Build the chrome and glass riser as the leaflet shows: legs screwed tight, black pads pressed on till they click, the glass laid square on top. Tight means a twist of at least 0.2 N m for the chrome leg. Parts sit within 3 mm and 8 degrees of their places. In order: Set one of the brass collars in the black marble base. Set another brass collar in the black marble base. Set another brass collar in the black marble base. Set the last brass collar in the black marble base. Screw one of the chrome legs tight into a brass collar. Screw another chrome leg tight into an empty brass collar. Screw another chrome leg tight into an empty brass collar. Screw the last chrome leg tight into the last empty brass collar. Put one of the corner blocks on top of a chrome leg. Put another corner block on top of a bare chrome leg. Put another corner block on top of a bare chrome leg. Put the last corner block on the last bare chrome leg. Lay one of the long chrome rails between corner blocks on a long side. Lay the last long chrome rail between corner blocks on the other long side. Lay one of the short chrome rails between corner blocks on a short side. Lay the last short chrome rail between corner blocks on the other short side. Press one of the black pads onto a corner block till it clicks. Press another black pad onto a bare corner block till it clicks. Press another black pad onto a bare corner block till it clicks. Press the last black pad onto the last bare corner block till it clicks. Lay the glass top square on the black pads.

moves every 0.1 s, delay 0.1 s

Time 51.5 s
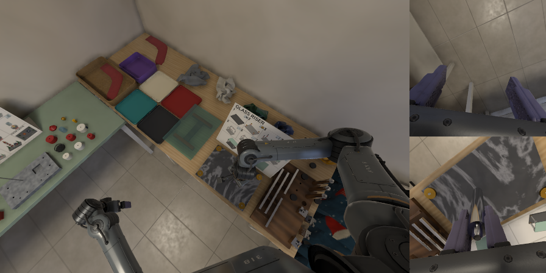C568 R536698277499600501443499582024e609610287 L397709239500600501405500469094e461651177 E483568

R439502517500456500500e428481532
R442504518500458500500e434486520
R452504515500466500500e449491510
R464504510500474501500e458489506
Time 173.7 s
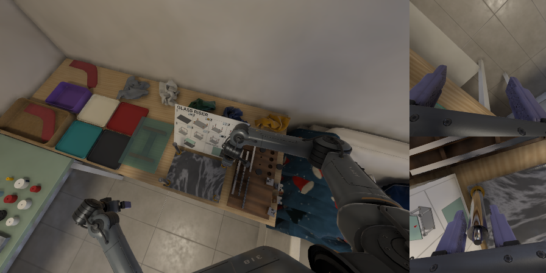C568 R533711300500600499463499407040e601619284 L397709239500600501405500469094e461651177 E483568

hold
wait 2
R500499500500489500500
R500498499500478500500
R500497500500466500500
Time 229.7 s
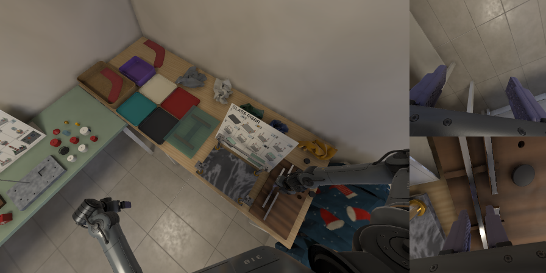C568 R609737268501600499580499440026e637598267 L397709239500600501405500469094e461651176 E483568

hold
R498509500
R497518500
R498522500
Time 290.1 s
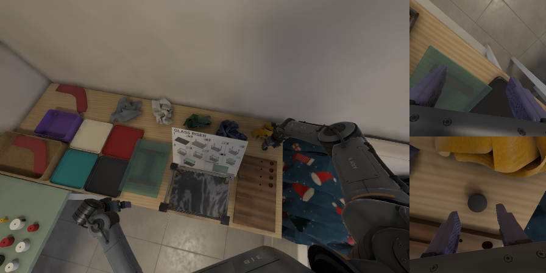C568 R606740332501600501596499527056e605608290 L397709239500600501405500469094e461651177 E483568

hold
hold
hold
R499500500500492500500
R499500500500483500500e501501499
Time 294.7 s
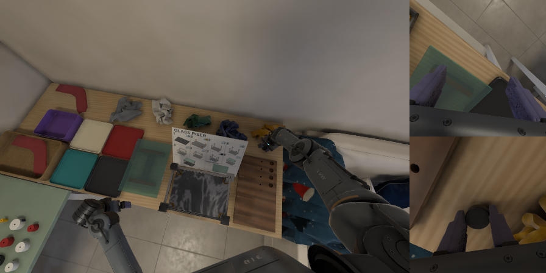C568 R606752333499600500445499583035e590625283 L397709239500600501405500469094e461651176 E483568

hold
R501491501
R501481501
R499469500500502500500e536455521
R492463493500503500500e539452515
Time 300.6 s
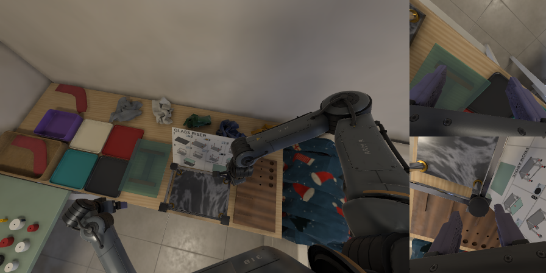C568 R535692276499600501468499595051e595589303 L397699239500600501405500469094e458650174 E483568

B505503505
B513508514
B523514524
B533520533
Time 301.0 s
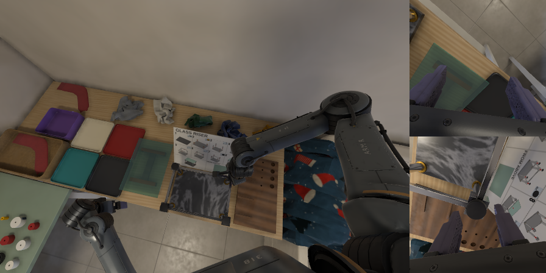C568 R536693276499600501468499595051e595589303 L397699239500600501405500469094e458650174 E483568

B540525541
B546530547
L499500500 B550533552
B554535556
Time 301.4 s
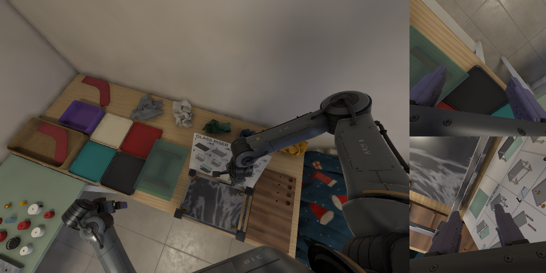C568 R535693277499600501468499595051e595589303 L397699239500600501405500469094e458650174 E483568

B555535557
B554535557
B552534555
B549532551
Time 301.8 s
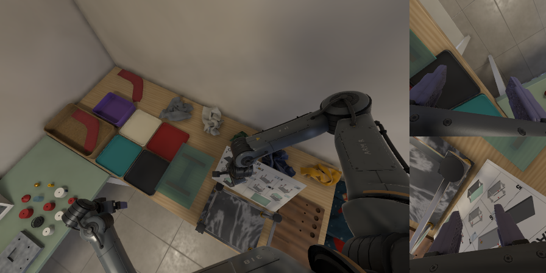C568 R535693277499600501468499595051e595589303 L397699239500600501405500469094e458650174 E483568

B543528545
B536523538
B529518530
B520512521
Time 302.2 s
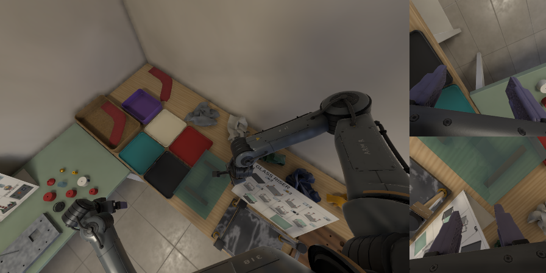C568 R535693277499600501468499595051e593589305 L397699239500600501405500469094e457650174 E483568

B511506511
L502501498
hold
hold
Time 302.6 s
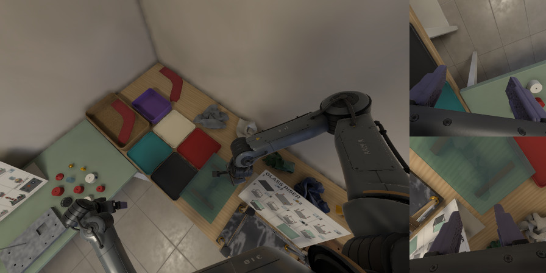C568 R535693277499600501468499595051e595589303 L397699239500600501405500469094e458650174 E483568

hold
hold
R502504504500508500540 L507502500500502500500
R504508508500518500540 L515505499500505500500
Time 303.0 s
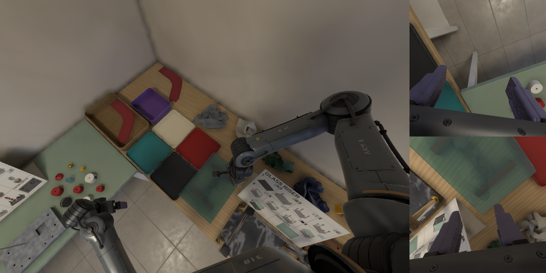C568 R535693276499600501468499595051e595589303 L397699239500600501405500469094e458650174 E483568

R505512511500526500540 L525509497500508500500
R504515514500532500540 L532512495500511500500
R504516516500535500528 L539514494500513500500
R505516516500536500500 L543515494500514500500
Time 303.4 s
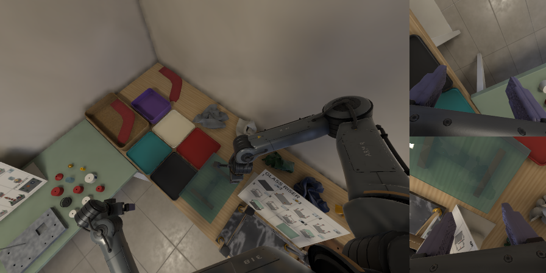C568 R537698281499600501505499600080e599592301 L407702238500600501402500481094e463649168 E483568

R506516516500536500500 L544514495500514500500
R505515516500535500500 L544513496500515499500
R505515517500535500500 L544514496500515499500
R506516518501536500500e504507495 L544515496500515500500
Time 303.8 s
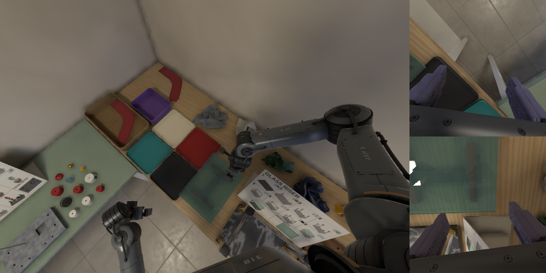C568 R539705288500600501556499583094e602597298 L426708236500600501400500503094e466644156 E483568

R506516517501536500500 L544516496500515500500
R505516516500535500500 L544516497501514499500
R506515516500535500500 L544515498501514499500
R506515516500535500500 L544514498500515499500
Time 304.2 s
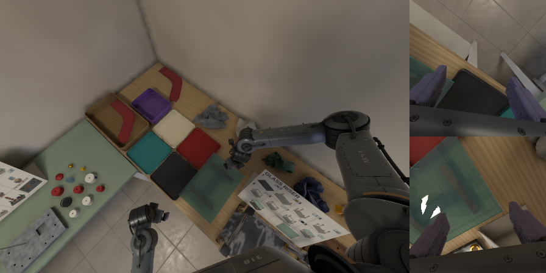C568 R542712296501600501591499541094e603601295 L445715235500600501403500525094e458641148 E483568

R505515516501536500500 L542514497500515500500
R505515517501536500500 L541515496500515500500
R505516517500535500500 L541517494500515499500
R505516516500535500500 L540517495500514499500
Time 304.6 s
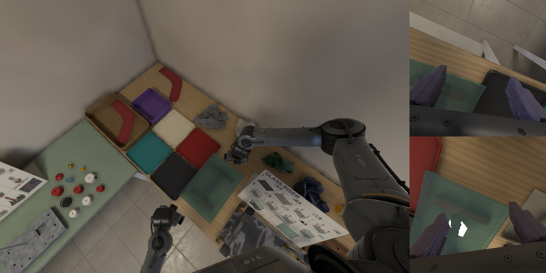C568 R544720304501600501598499480094e603608291 L466723233500600501413500549094e443643151 E483568

R505518514500534500500 L534518496500512499500
R504521511500530500500e493512496 L525519498500509500500
R502522507501518500500 L516517498
R502520504 L506513499500501499500e510502501
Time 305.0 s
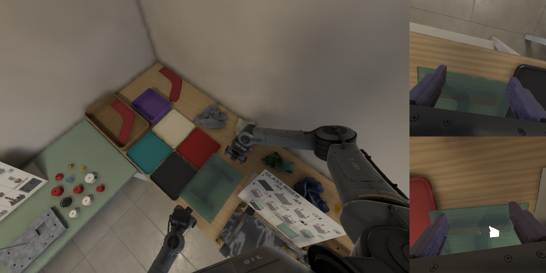C568 R546728309501600500578499438094e600613289 L480731232500600500422500562094e441645157 E483568

R501512501 L501508499e510500497
R501504500 Le504500498
hold
hold
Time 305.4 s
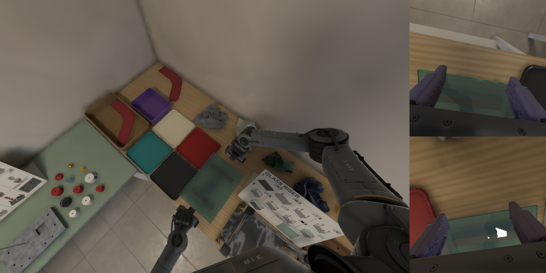C568 R547732310501600500577499436094e599615289 L480734231501600500422501562094e444645157 E483568

R498508497 L502508502
R496517495 L504518504
R496524493 L504524505
R496527495 L504526505
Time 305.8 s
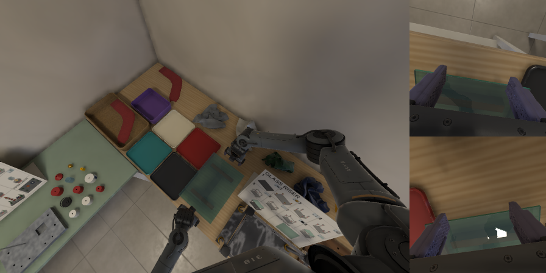C568 R545737309501600500577499437094e595618287 L481739232501600500422501562094e447647159 E483568

R498525496 L503524504
R499520499 L501520502
R499516501500500500500 L501516501
R499512501 L501512500
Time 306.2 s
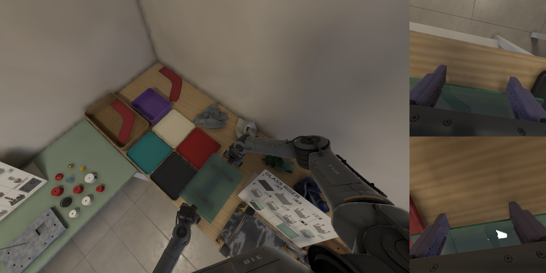C568 R545747307501600500577499437094e590623285 L482748234501600500422501562094e450648163 E483568

R499506501 L500506500
R500502500
L501500500
hold
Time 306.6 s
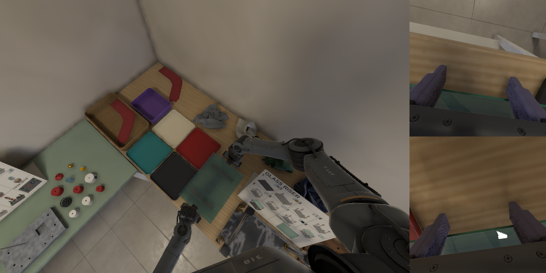C568 R544750308501600500577499437094e587625285 L483752234501600500422501562094e451648164 E483568

hold
hold
R501500500
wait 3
R498500498 L501500502
R496500494 L505501506
R494500492 L507501508
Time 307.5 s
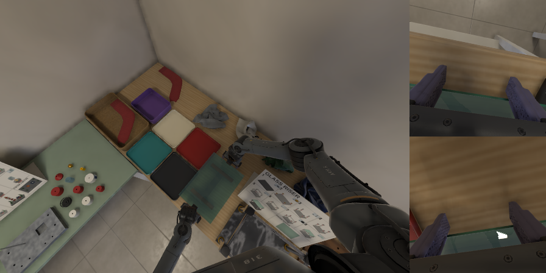C568 R544750307501600500577499437094e587625285 L483752234501600500422501562094e452648165 E483568

R495500493 L506500507501500501500
R493500491499500501500 L507500509
R491500489 L509500511
L509500512502500499500
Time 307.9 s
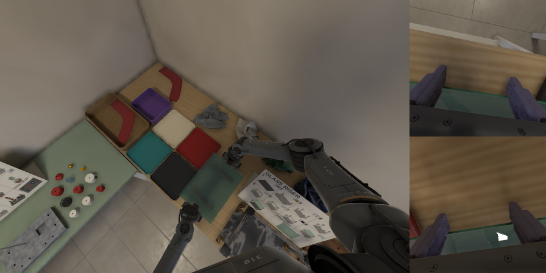C568 R544750307503600502577499437094e588625284 L484752235500600499422500563094e452649167 E483568

hold
hold
R490497488 L509495512
R490491488 L509487512
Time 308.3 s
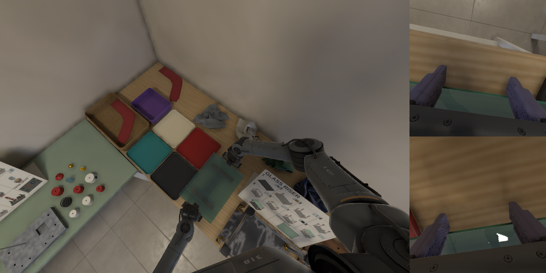C568 R544750307503600502577499437094e588625284 L484752235499600498422500563094e452649167 E483568

R489483489 L509477512
R488477490 L509471514
R488471490 L509467514
R488465489496499503500 L509461513
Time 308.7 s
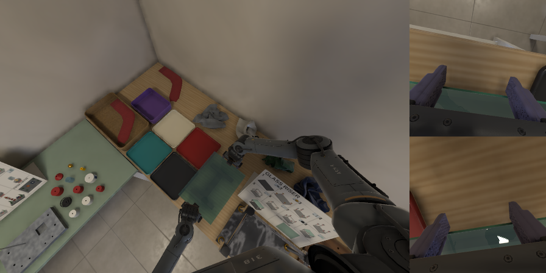C568 R544741306504600503577499436094e594620286 L484742235498600498422500563094e448648165 E483568

R488460490 L509455513
R488458490 L509453513
R488457490 L508453513504500497500
R489457489 L508453512
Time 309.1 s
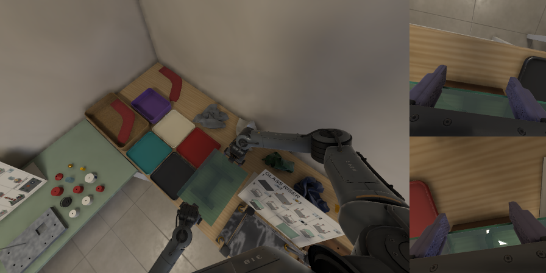C568 R544726306504600502577499437094e600614288 L484727235499600498422500563094e442647163 E483568

R487457487 L506453509
R483458484496499504500 L502454505504500498500
R479461478 L497458498
R476465473 L491462491504500497500
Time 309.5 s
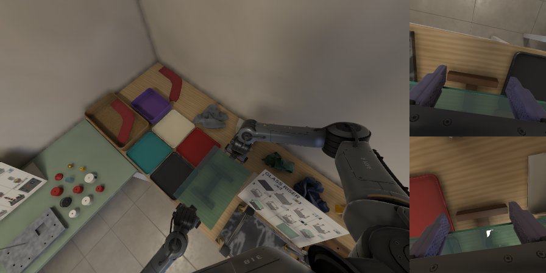C568 R542708305503600501577499437094e606607290 L482709233499600499422500563094e431645164 E483568

R474469471 L489467487
R475472472 L487471486
R479477477 L490476489
R484484482 L494482493
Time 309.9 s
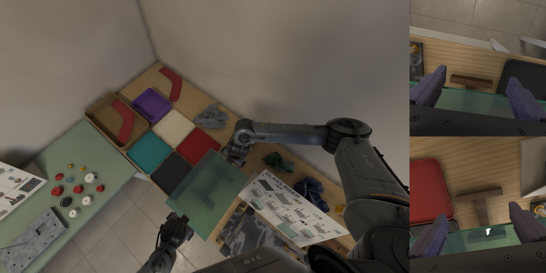C568 R535695296502600500577498437093e605605292 L475697224499600500422499563094e419639159 E483568

R488490488 L498488497
R492494493 L501493502
hold
hold
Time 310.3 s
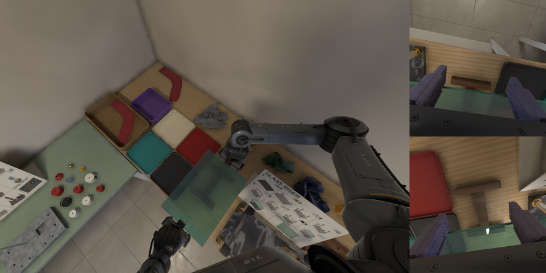C568 R533692293502600500578498437093e603605293 L473694221500600501422500562094e414635156 E483568

hold
hold
B499500499
B499500498
B498499495
